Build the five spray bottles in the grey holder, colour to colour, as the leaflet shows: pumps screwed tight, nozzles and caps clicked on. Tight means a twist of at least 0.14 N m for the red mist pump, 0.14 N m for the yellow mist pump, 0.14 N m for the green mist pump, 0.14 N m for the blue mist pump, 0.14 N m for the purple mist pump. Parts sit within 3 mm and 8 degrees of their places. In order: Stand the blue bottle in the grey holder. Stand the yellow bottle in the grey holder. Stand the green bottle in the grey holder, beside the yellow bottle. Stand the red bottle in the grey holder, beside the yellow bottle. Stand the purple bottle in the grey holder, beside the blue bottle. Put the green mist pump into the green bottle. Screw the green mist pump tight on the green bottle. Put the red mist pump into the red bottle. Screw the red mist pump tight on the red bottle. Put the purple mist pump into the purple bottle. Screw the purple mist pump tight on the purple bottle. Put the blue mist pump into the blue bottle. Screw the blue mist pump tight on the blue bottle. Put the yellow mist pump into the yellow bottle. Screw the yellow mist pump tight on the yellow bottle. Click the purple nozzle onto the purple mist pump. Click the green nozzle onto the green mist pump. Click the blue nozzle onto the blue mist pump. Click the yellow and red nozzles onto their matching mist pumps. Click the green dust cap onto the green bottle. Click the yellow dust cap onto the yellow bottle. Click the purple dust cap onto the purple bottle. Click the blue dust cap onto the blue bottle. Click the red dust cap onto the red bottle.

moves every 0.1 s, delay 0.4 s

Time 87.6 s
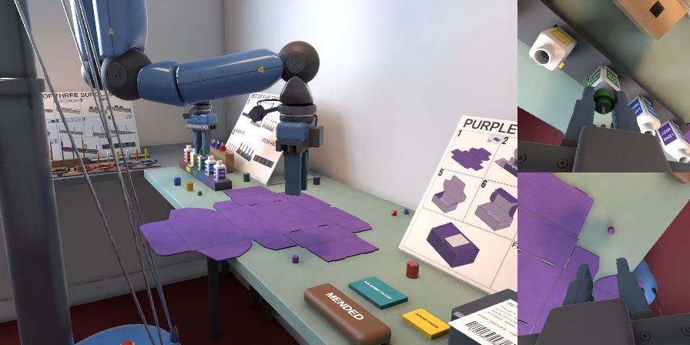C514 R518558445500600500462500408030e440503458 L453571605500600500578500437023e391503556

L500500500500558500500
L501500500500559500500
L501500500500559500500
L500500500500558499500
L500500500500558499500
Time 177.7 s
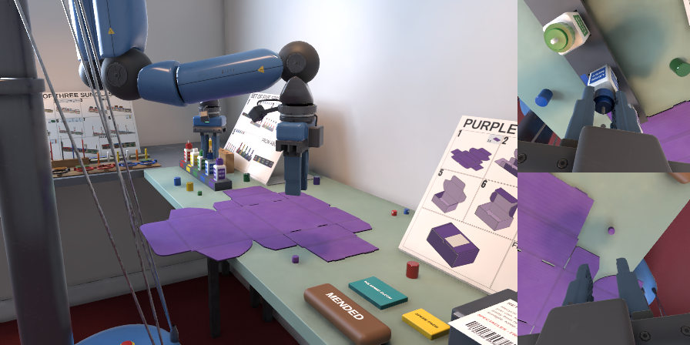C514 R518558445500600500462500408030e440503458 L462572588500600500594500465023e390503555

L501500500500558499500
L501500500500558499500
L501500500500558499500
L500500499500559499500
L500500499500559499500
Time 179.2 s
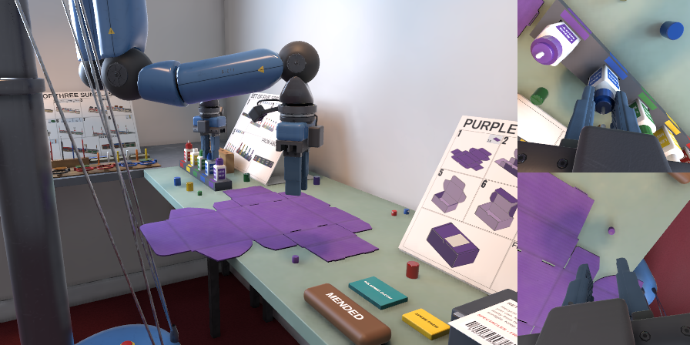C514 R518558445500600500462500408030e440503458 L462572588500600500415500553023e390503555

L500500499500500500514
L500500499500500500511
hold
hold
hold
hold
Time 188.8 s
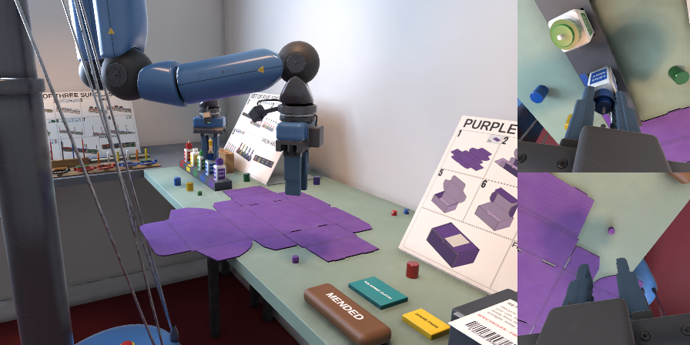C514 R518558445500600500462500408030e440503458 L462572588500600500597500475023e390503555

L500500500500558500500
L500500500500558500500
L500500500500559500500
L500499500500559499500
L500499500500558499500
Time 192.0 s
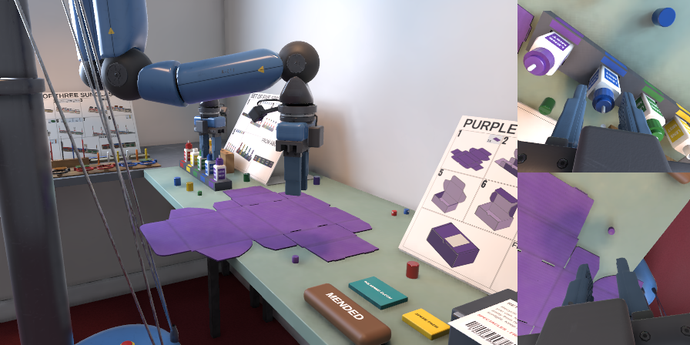C514 R518558445500600500462500408030e440503458 L462571589500600500421500561039e390503555

L494499556500472500500
L493499556500470500500
L493499556501470501500
L493499555501470501500
L493499555501472500500
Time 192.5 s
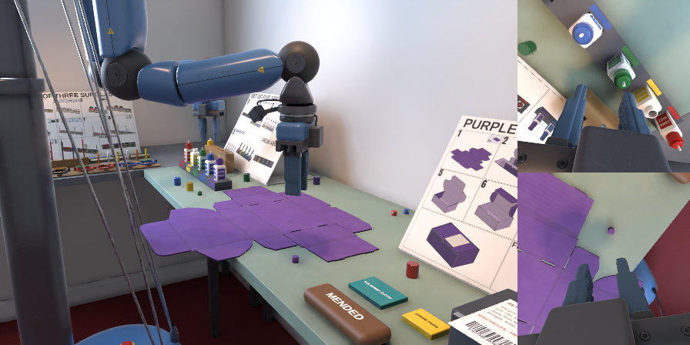C514 R518558445500600500462500408030e440503458 L459561609500600499407501536039e396503560

L493500556501474500500
L494503552500478500500
L495506543500484500500
L496506528501490501500
L498502512
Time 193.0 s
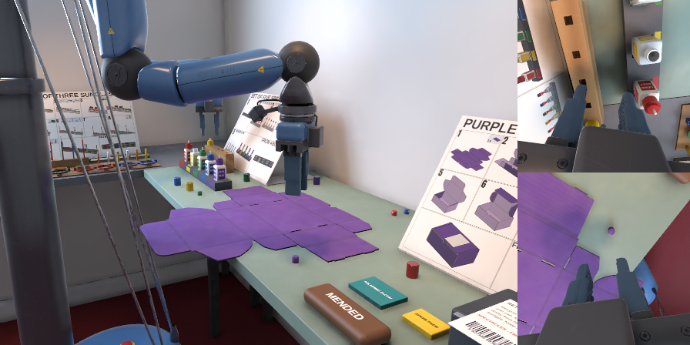C514 R518558445500600500462500408030e440503458 L455561639501600499402500480039e406499577

L500500502501499500500
hold
hold
hold
hold
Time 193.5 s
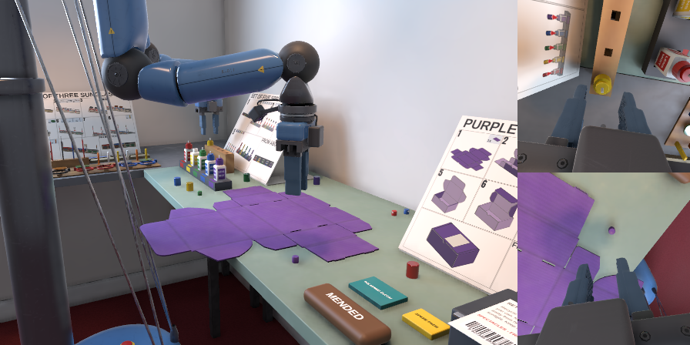C514 R518558445500600500462500408030e440503458 L453563659500600499411499455039e412492592

L501500500
L501500500
hold
hold
L499512500
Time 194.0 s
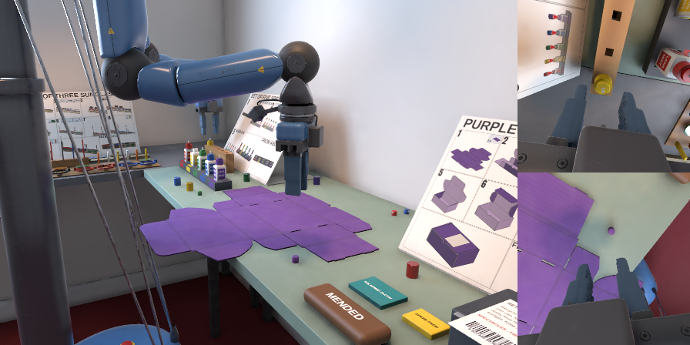C514 R518558445500600500462500408030e440503458 L453563659500600500411500455039e412492591

L499524500
L500524500
L500517500
L500509500
hold
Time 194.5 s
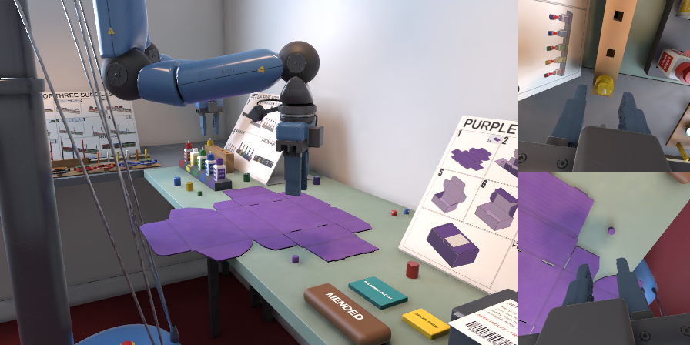C514 R518558445500600500462500408030e440503458 L453565659500600500411500455039e412492592

hold
L500499499500500500461
hold
L500500500
hold
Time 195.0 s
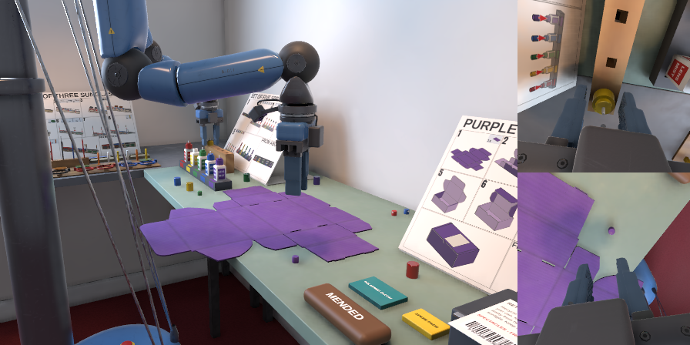C514 R518558445500600500462500408030e440503458 L453573659500600500411500455039e413490594

hold
hold
L500497500
L500487500
L500476500
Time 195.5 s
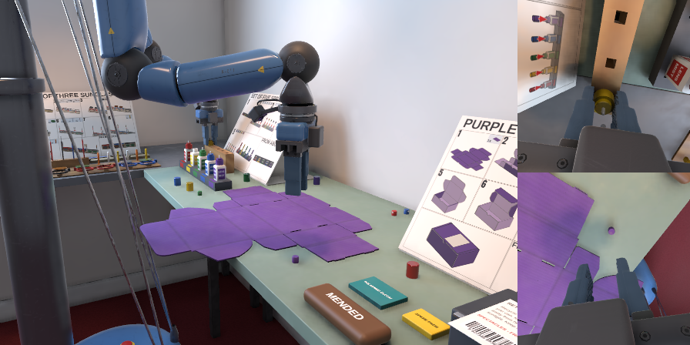C514 R518558445500600500462500408030e440503458 L453573659500600500411500455023e413490594

L499470500
L499468499
L500470500
L500474500
L500485500
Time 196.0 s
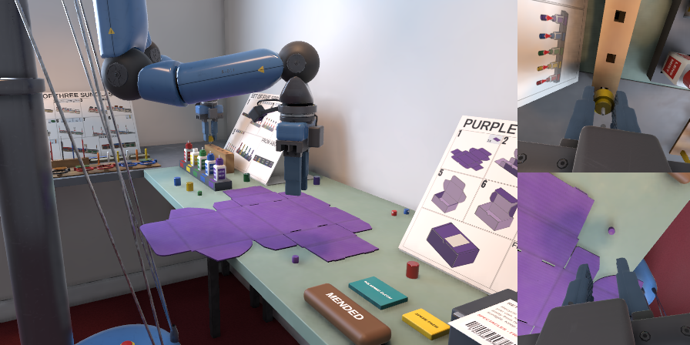C514 R518558445500600500462500408030e440503458 L453568659500600500411500455023e412492592

L500495500
hold
hold
L498499493500484500500
L496498486500467500500
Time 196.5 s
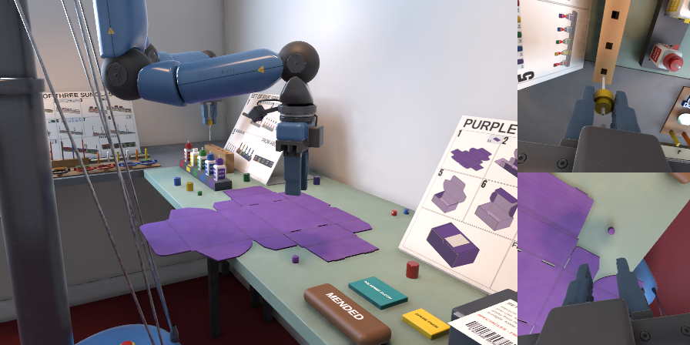C514 R518558445500600500462500408030e440503458 L453553659500600500411500455023e411493591

L496498483500459500500
L496497484500454500500
L496497485500452500500
L496498486499451500500
L497498487499451500500
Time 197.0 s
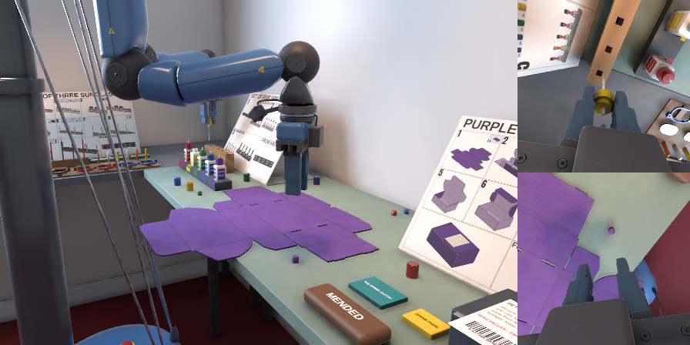C514 R518558445500600500462500408030e440503458 L452553656500600500425500434023e410494588

L497498488500451500500
L497498488500451500500
L497498488500451500500
L497498489499451500500
L497499489499451500500
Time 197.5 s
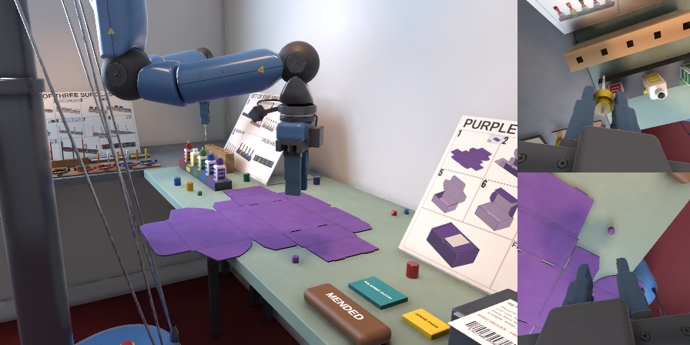C514 R518558445500600500462500408030e440503458 L450551648500600500507500400023e406497581

L498498489500451500500
L497498489500451500500
L497498489500452500500
L497499489500452500500
L497498489500451500500
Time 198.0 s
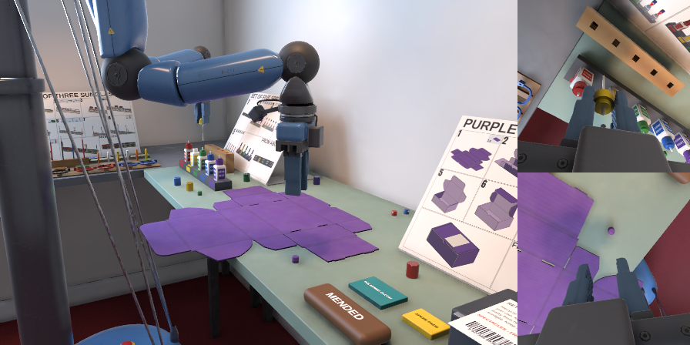C514 R518558445500600500462500408030e440503458 L449550641500600500585500447023e404499576

L497498489499451500500
L497499488499451500500
L498498488500451500500
L497498487500451500500
L496499486500451500500
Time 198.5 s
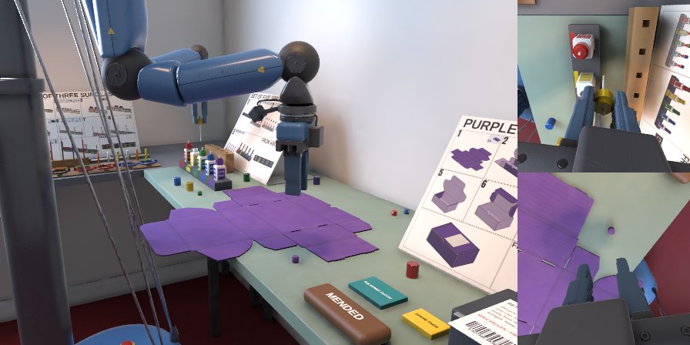C514 R518558445500600500462500408030e440503458 L447549635500600500593500537023e401501571

L496500485500451500500
L496501485500452500500
L497504488500457500500
L498507491500466500500
L499505495500480500500
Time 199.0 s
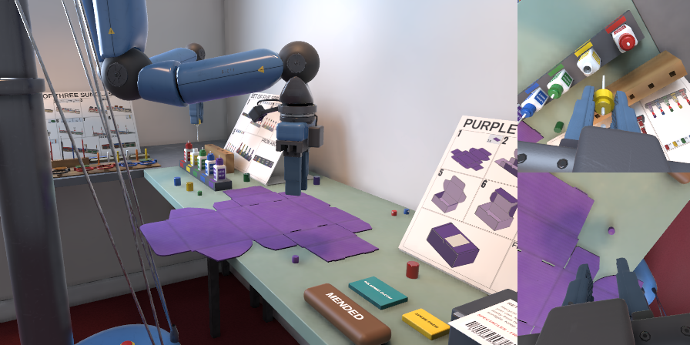C514 R518558445500600500462500408030e440503458 L446549628500600500524500597023e397502565

hold
hold
hold
hold
hold
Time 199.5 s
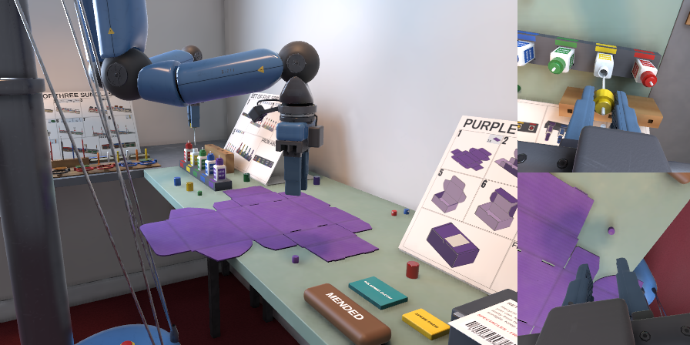C514 R518558445500600500462500408030e440503458 L444551622500600500456500590023e394503561

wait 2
L500512500
L501524500
L501528500
L501525500
L500515500
hold
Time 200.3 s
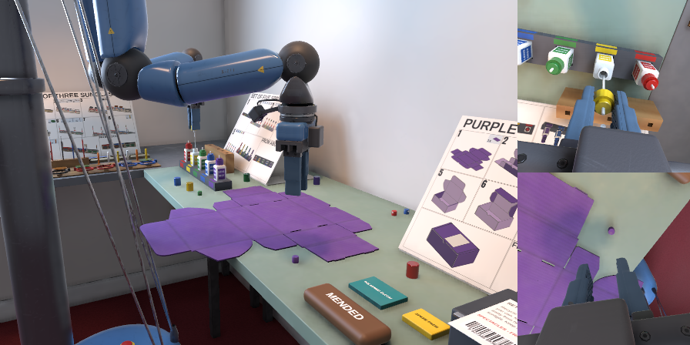C514 R518558445500600500462500408030e440503458 L444555622500600500455500590023e394503561

hold
hold
L499511499499500502500
L499521499498500503500
L500519500
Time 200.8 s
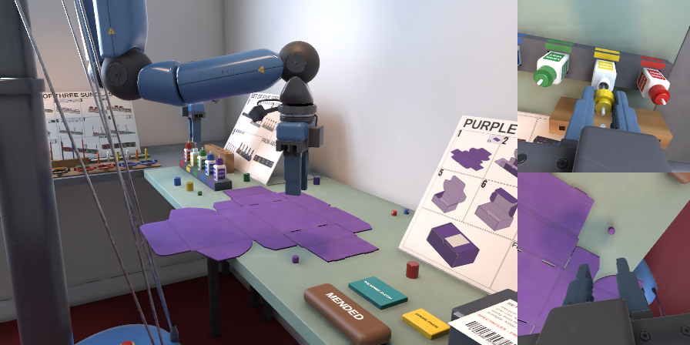C514 R518558445500600500462500408030e440503458 L445563622500600500455500590023e394503560

L500512500
L500505500
hold
hold
hold
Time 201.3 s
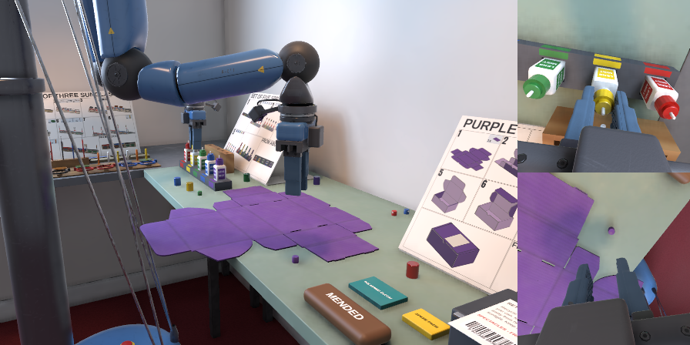C514 R518558445500600500462500408030e440503458 L444571622497600498455501590023e395503562

L499501500500524501500
L499502500500549501500
L499502500500558501500
L499501500500559500500
L499502500500559500500
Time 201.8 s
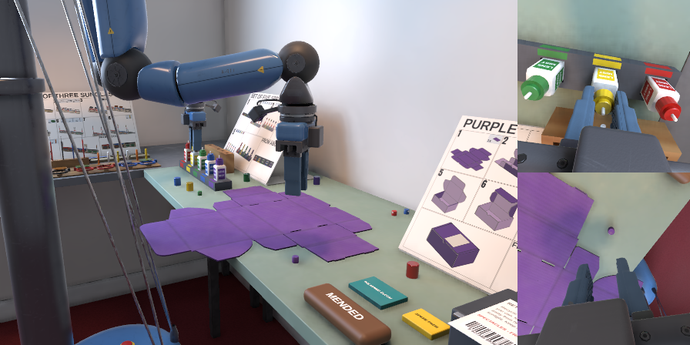C514 R518558445500600500462500408030e440503458 L444571622498600499460500592023e395503562

L500502501500559501500
L500501501501559501500
L500501501501559500500
L501501501501559500500
L501501501501559500500
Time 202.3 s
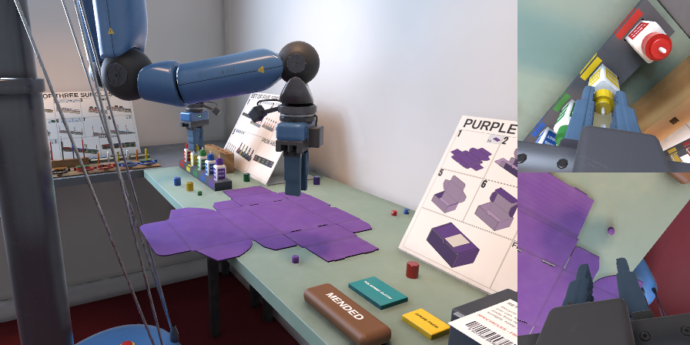C514 R518558445500600500462500408030e440503458 L444571622498600502563500577023e394503561

L501501501500559500500
L501501501500559500500
L501501501501559499500
L501501500501559499500
L501501500500559499500
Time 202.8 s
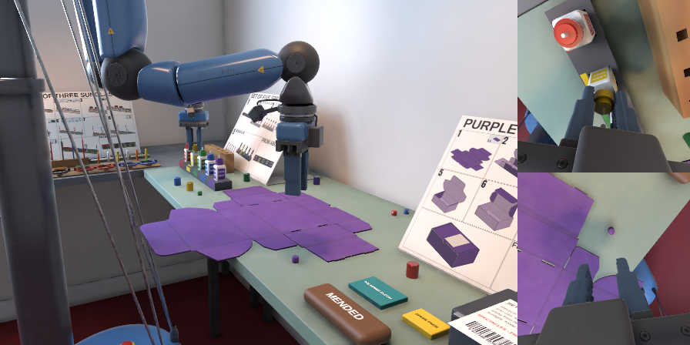C514 R518558445500600500462500408030e440503458 L444571622501600503597500476023e393503560

L501501500500559499500
L501500500500559499500
L501500499500559499500
L501500499500558499500
L501500499500558499500
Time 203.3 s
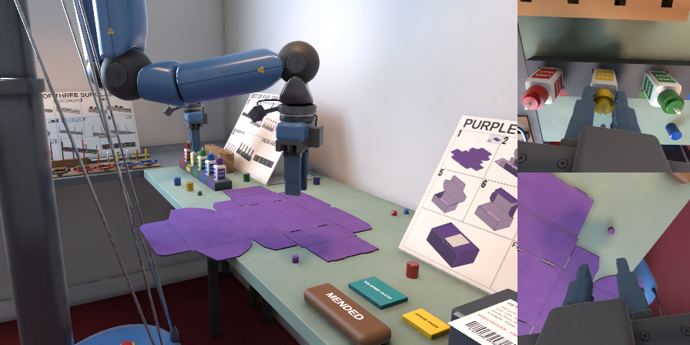C514 R518558445500600500462500408030e440503458 L444571622503600500521500402023e393503560

L501500499500559499500
L501500499500559500500
L500500499500558500500
L500499499499554499500
L500499500499533499500
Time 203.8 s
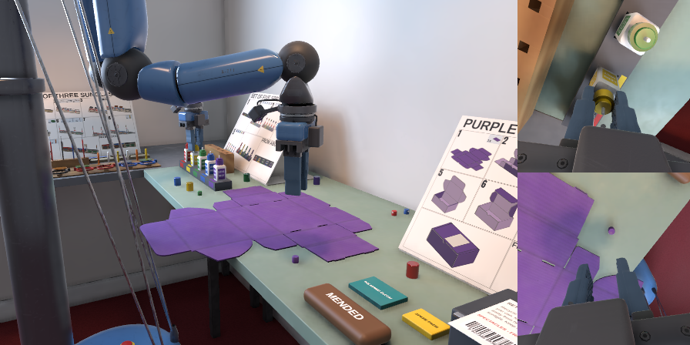C514 R518558445500600500462500408030e440503458 L445571622502600497421500439023e394503561

L500500499500512500500
L500500499
hold
L500500500499500499515
L500500500499500499511
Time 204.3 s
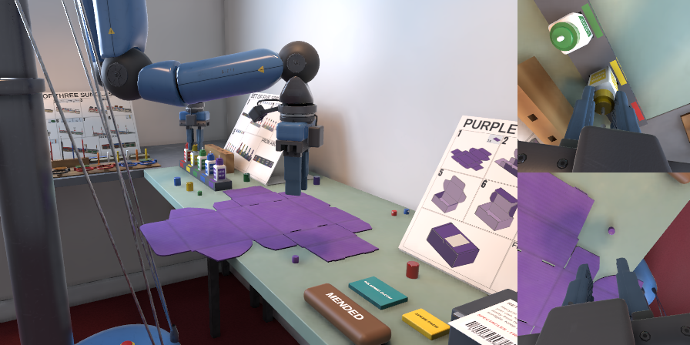C514 R518558445500600500462500408030e440503458 L444571622499600497402500520023e395503562

hold
hold
hold
L500499500
L500499500500495500500
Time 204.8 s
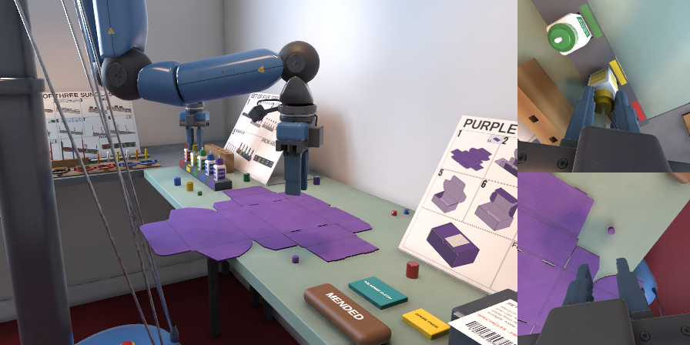C514 R518558445500600500462500408030e440503458 L444571622500600497402500521029e395503562

L500500500500475500500
L500500500500453500500
L500500500500444500500
L501500500500442500500
L501500500500442500500
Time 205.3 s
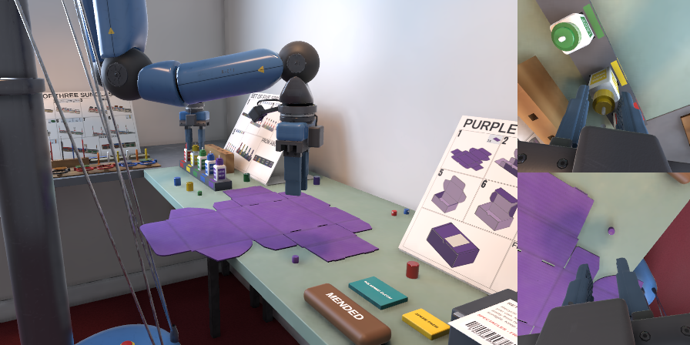C514 R518558445500600500462500408030e440503458 L445571622500600496401500513034e395503562

L500500500500442500500
L500499501499442500500
L500499501499442500500
L500500501500442500500
L500500500500442500500
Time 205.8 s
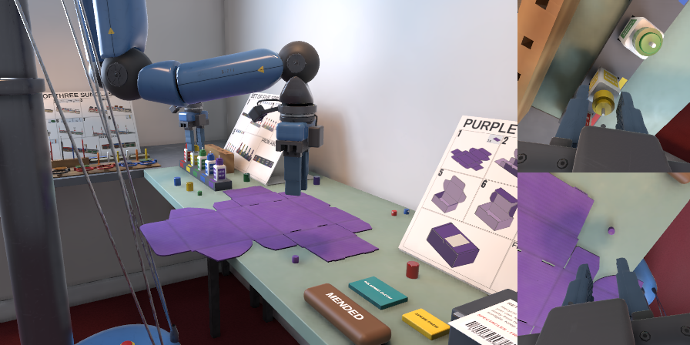C514 R518558445500600500462500408030e440503458 L445571622503600498442500419034e394503561

L500500500500441500500
L499500500500442500500
L499500500500442500500
L500500500500442500500
L500500500499442500500
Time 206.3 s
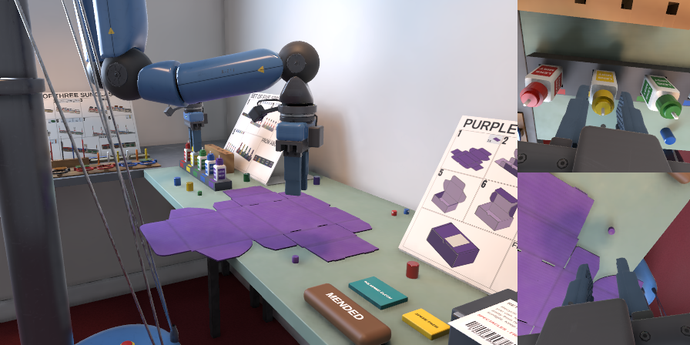C514 R518558445500600500462500408030e440503458 L445571622503600502548500412034e393503560

L499500500499441500500
L499499500500442500500
L500499500500442500500
L500500500500442500500
L500500500500442500500
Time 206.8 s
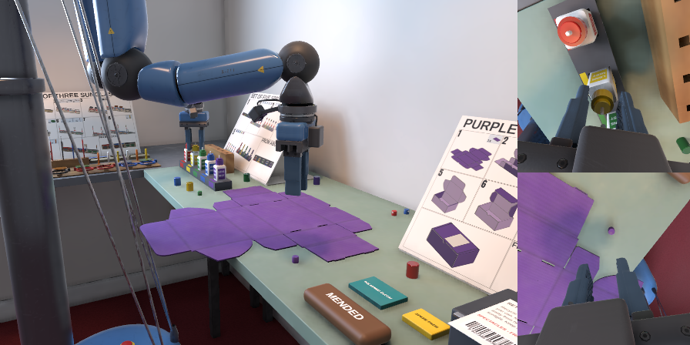C514 R518558445500600500462500408030e440503458 L445571622500600503600500505034e394503560

L500499499500442500500
L499500499500446500466
L499500500500467500500
L500500500500488500500
hold
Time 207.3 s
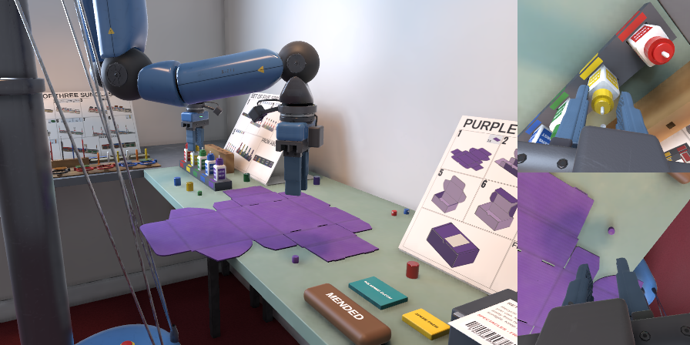C514 R518558445500600500462500408030e440503458 L445571622497600501539500592034e395503561

hold
hold
L500499500500504500500
L500499500500525500500
L500500500500548500500
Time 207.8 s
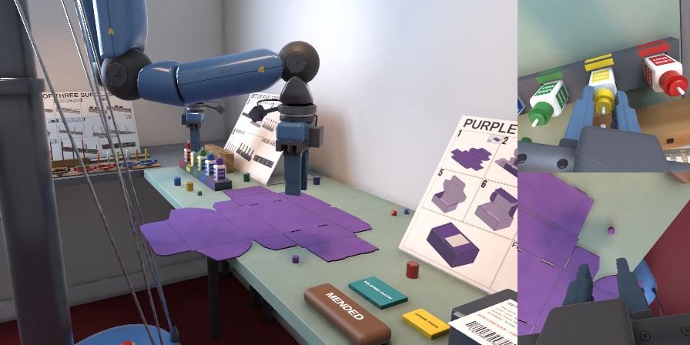C514 R518558445500600500462500408030e440503458 L444571622497600500498500600023e395503562

L500500500500557500500
L500500500500558500500
L500500500500558500500
L501500501500558500500
L501500501500558500500
